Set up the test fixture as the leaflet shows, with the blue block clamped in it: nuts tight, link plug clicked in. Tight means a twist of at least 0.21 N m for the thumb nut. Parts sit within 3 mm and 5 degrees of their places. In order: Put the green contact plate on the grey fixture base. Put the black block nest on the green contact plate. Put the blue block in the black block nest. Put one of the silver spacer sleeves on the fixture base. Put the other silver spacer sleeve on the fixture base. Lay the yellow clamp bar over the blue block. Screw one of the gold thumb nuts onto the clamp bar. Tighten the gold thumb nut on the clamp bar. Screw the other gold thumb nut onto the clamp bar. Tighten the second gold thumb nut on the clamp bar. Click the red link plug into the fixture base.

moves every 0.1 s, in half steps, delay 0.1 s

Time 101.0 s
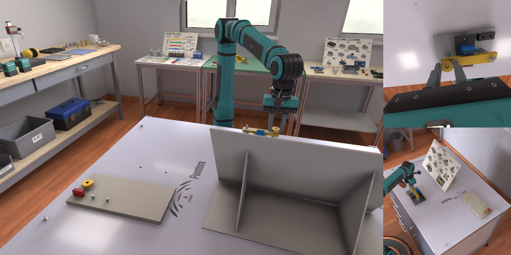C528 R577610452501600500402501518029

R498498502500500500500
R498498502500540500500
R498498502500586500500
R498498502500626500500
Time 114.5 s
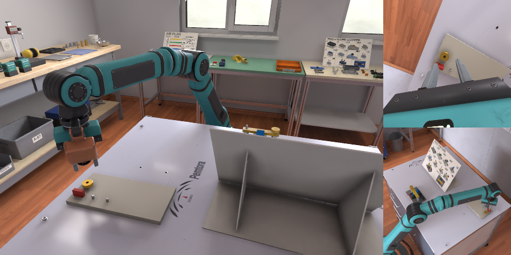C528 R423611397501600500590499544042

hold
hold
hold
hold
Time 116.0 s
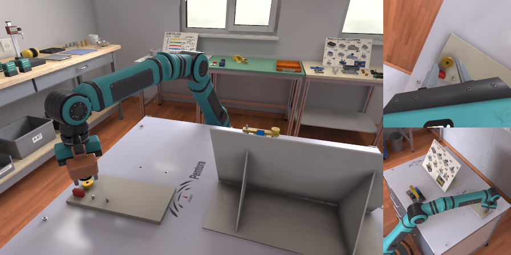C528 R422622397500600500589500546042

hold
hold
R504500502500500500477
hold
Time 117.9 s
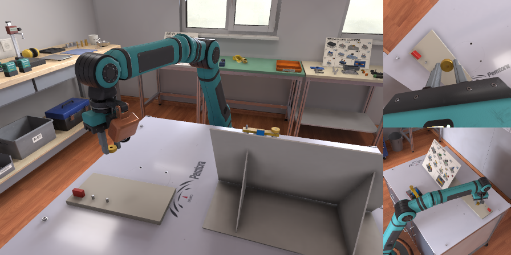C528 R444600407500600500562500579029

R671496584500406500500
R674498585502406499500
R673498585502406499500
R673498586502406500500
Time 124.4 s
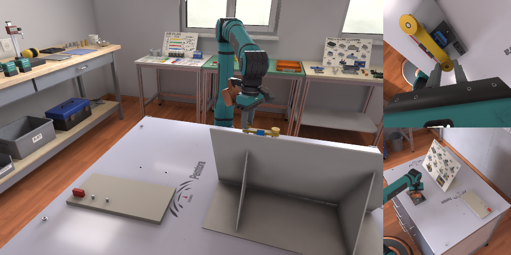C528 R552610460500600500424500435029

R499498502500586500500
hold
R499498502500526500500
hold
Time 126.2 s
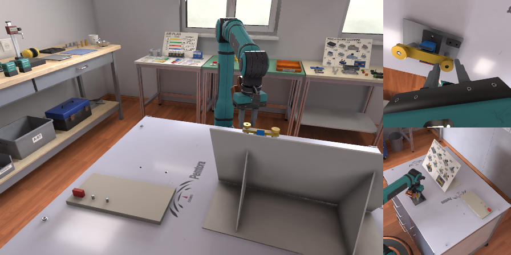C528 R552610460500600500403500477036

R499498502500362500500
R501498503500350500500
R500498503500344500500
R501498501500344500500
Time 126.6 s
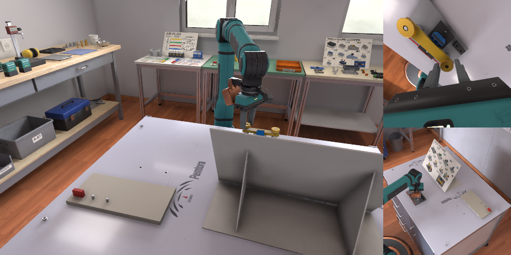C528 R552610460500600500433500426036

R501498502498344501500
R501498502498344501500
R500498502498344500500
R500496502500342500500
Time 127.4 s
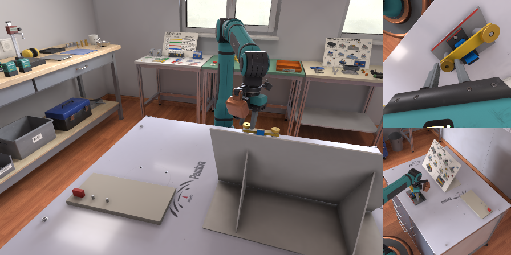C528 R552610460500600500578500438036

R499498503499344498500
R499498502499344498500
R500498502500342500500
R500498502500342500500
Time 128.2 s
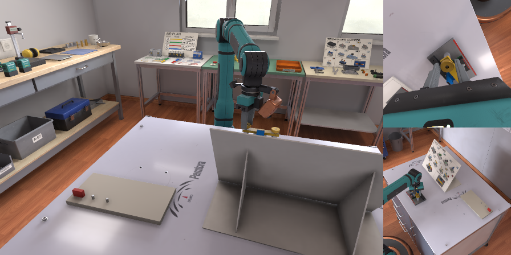C528 R552610460500600500557500582036

R501496502500344500500
R500498502500344500500
R500498502500342500500
R500498502500342500500
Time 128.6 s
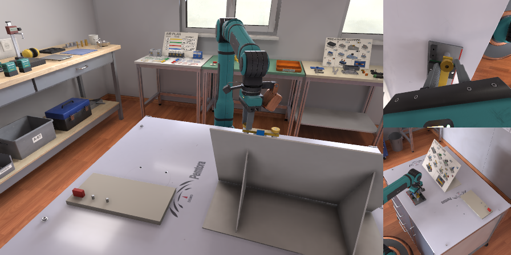C528 R552610460500600500479500598036

R499498502500348500500
R499498502500372500500
R499498501500402500482
R501498502500440500500
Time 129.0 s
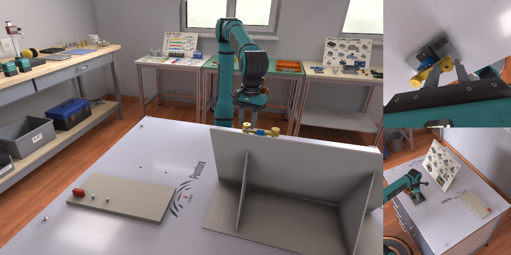C528 R552610460500600500416500554036

hold
hold
R499498503501508502500
R499498503500550500500
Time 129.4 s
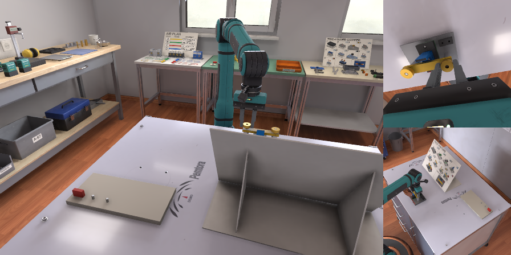C528 R552610460500600500405500530028

R499498503500594500500
R499498503500630500500
R499498503500648500500
R498498501500654500500
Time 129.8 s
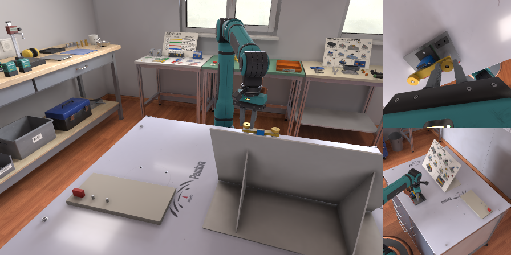C528 R552610460500600500421500561028

R499498502500658500500
R499498502500658500500
R499498502500658500500
R500498502500658500500
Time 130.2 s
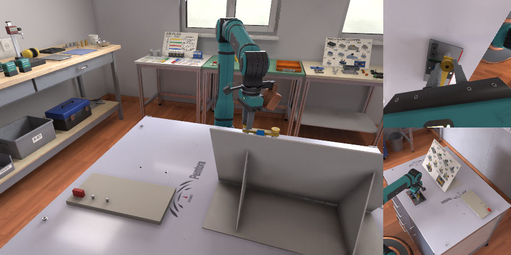C528 R552610460500600500489500599028

R498498502500658500500
R499498503500656500500
R499498503500656500500
R500498503500656500500
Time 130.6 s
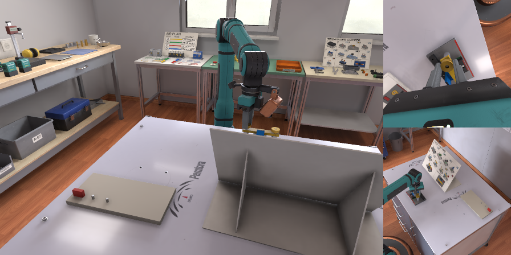C528 R552610460500600500566500575028

R500498503500658500500
R499498502500658500500
R499498504500658500500
R500498502500656500500
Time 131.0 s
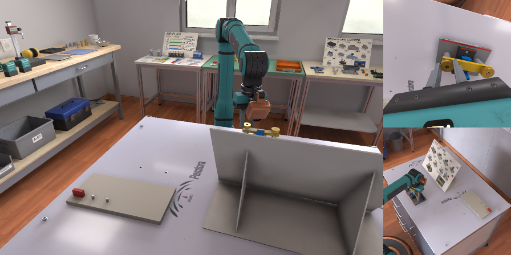C528 R552610460500600500600500504028

R498498502500656500500
R499498503500656500500
R499498503500658500500
R500498503500658500500
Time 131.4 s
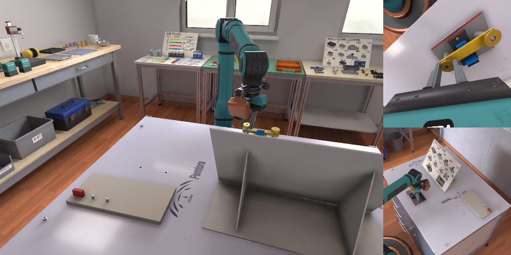C528 R552610460500600500571500430028

R501498503500658500500
R499498502500656500500
R500498502500656500500
R500498502500656500500
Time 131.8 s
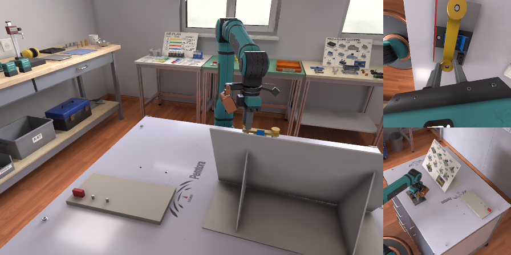C528 R552610460500600500497500400028

R500498502500658500500
R499498503500656500500
R500498503500636500500
R500498503500608500500
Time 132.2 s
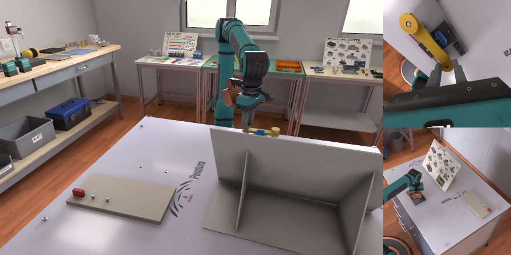C528 R552610460500600500425500434028

R499498502500570500500
hold
R499498502500516500500
hold
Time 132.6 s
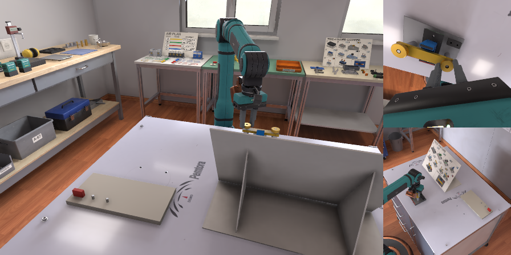C528 R552610460500600500403500476028

hold
hold
R500498502500502500510
R500498502500500500508
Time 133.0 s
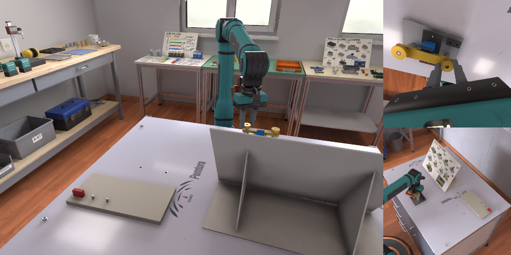C528 R552610460500600500402500478028

hold
hold
R500498502500498500500
R500498502500464500500
R500498502500420500500
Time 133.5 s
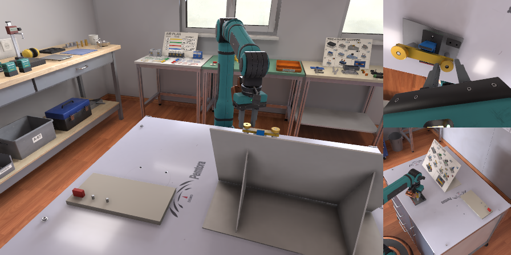C528 R552610460500600500403500478036

R500498502500378500500
R501498503500356500500
R501498503500346500500
R500498503500344500500
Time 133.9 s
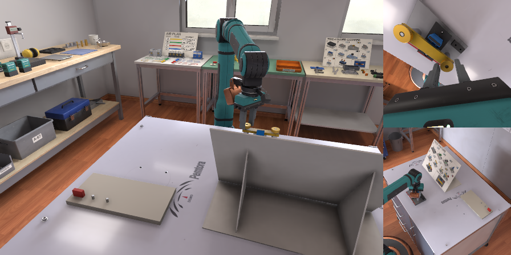C528 R552610460500600500424500435036

R500498503499344498500
R501498502499344498500
R500498502500344500500
R500498502498342500500
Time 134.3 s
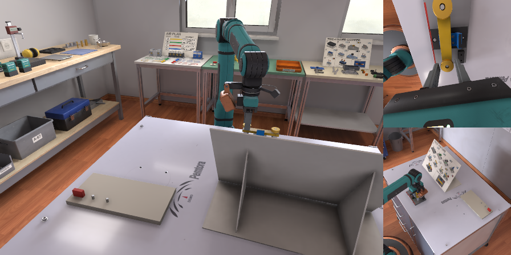C528 R552610460500600500496500400036

R500498502498342500500
R499498502498342499500
R499496502500344500500
R500498503500344500500
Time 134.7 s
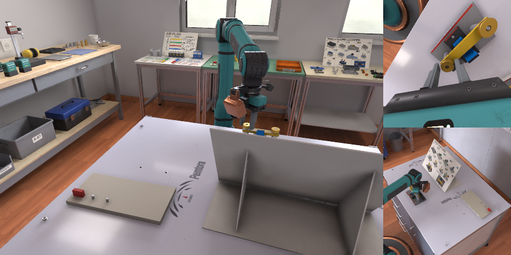C528 R552610460500600500570500429036

R499498503500344500500
R501498502500344500500
R500498502500342500500
R500498502500342500500
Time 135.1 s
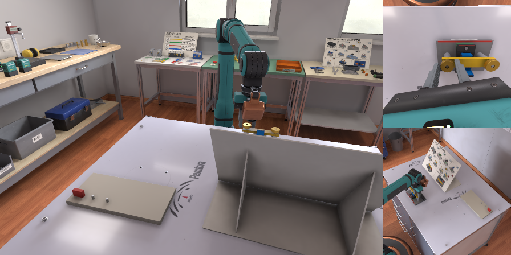C528 R552610460500600500600500502036

R500498502500342500500
R499498502500344500500
R499498502500344500500
R500498503500344500500
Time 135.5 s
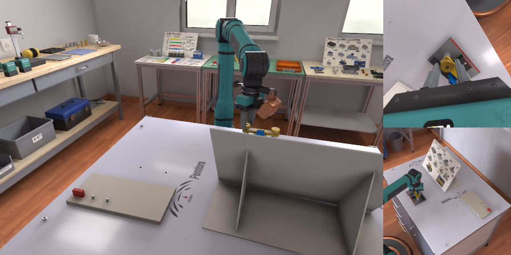C528 R552610460499600500566500575036

R499498503500344500500
R501496502502344499500
R500498502502344500500
R500498500502342500500
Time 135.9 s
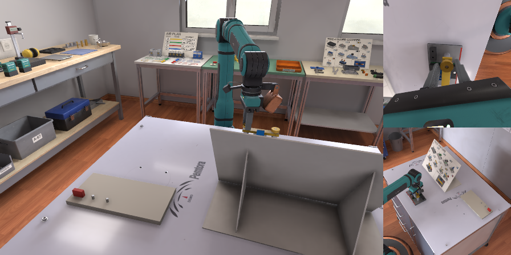C528 R552610460499600500491500600036

R499498502500342500500
R499498502500356500500
R500498503500382500500
R501498502500418500482
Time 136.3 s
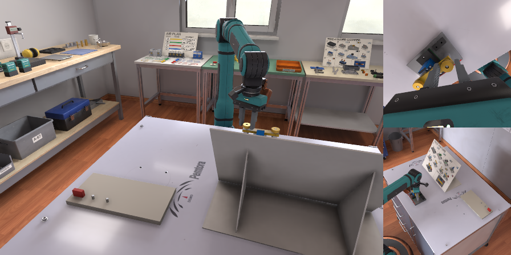C528 R552610460500600500421500562036

R501498502
R501498502500478500500
hold
R499498503500522500500
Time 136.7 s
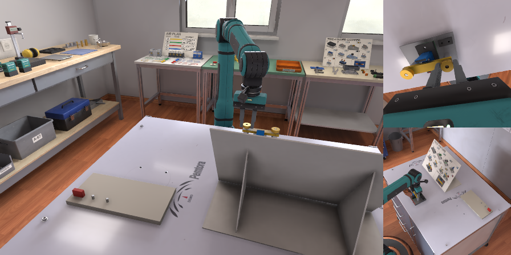C528 R552610460500600500405500531028

R499498503500568500500
R499498503500612500500
R499498503500640500500
R499498503500652500500
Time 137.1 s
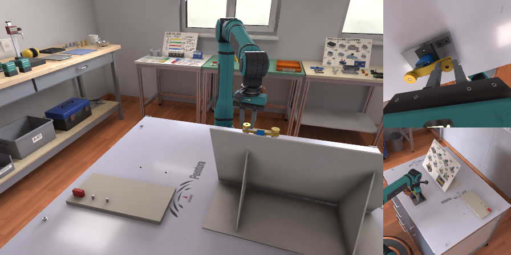C528 R552610460500600500415500552028

R500498503500656500500
R499498502500656500500
R499498502500656500500
R500498502500656500500
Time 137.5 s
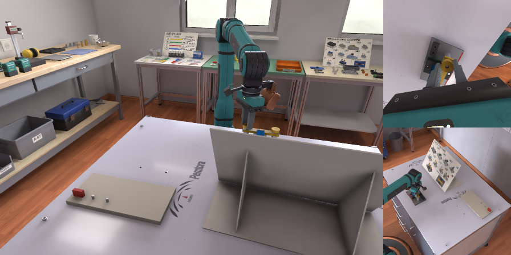C528 R552610460500600500478500598028

R500498502500656500500
R498498502500658500500
R499498503500658500500
R499498503500658500500
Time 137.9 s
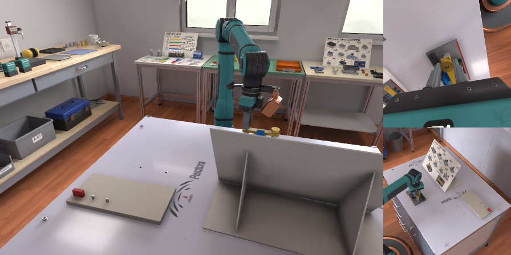C528 R552610460500600500556500583028

R500498503500656500500
R499498502500656500500
R499498502500656500500
R500498502500658500500
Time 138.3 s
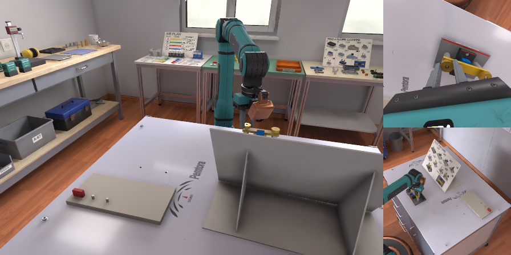C528 R552610460500600500599500516028

R500498502500658500500
R499498502500658500500
R499498503500656500500
R500498503500656500500
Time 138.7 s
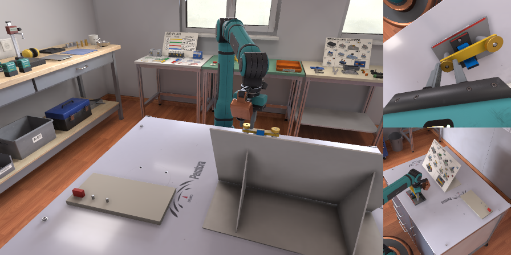C528 R552610460500600500579500439028

R500498503500656500500
R501498503500658500500
R499498502500658500500
R500498502500658500500
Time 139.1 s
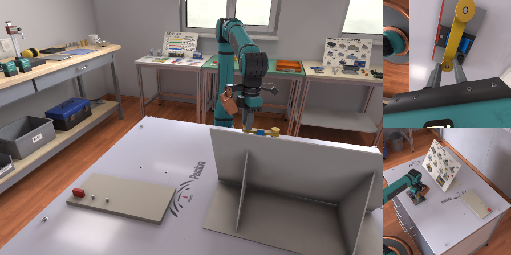C528 R552610460500600500509500400028

R500498502500656500500
R501498502500656500500
R499498503500648500500
R500498503500626500500
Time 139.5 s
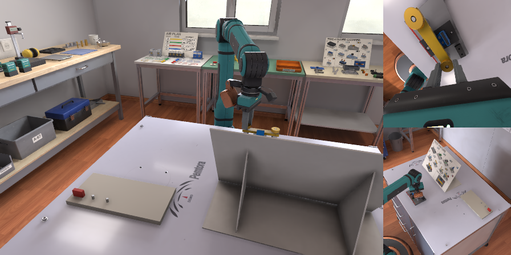C528 R552610460500600500434500425028

R500498503500594500500
R499498502500558500500
hold
hold
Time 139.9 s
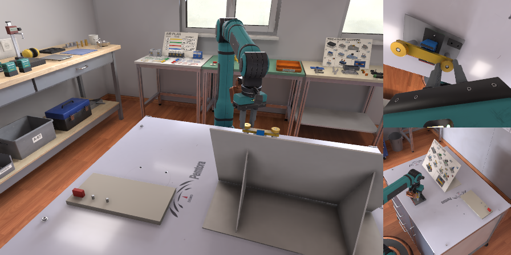C528 R552610460500600500404500473028

hold
hold
hold
R500498502500500500510
R500498502500500500508
